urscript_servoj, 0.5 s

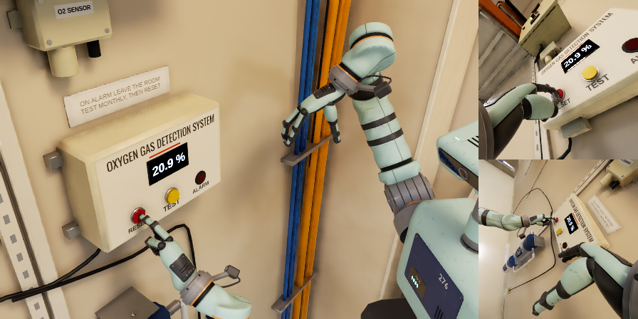R joints 151 67 -86 92 -108 125 -164, 317 -134 1605, 0 0 -100, 100 0 0, 81, tips 13 -10 103, 18 89 104, 3 89 105. L joints 72 30 -47 78 -47 -22 140, 643 -34 1459, 68 -72 -14, -28 -8 -96, 0, tips 27 -65 80, 24 -91 102, 4 -33 54. Torso joints 430. Camera 536 574 1978, -9 -86 -50, -99 10 1
servoj([2.6409, 1.1630, -1.5012, 1.6119, -1.8775, 2.1770, -2.8623]) # right
rq_move(0) # right
set_thumb([0.013, -0.010, 0.103]) # right
set_index([0.018, 0.089, 0.104]) # right
set_middle([0.003, 0.089, 0.105]) # right
servoj([1.2642, 0.5250, -0.8220, 1.3533, -0.8172, -0.3904, 2.4493]) # left
rq_move(255) # left
set_thumb([0.027, -0.065, 0.080]) # left
set_index([0.024, -0.091, 0.102]) # left
set_middle([0.004, -0.033, 0.054]) # left
set_torso([0.430])

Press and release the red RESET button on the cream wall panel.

servoj([2.6412, 1.1614, -1.5009, 1.6112, -1.8775, 2.1771, -2.8616]) # right
servoj([1.2454, 0.5808, -0.8350, 1.4353, -0.7366, -0.4232, 2.4113]) # left
set_index([0.024, -0.093, 0.102]) # left
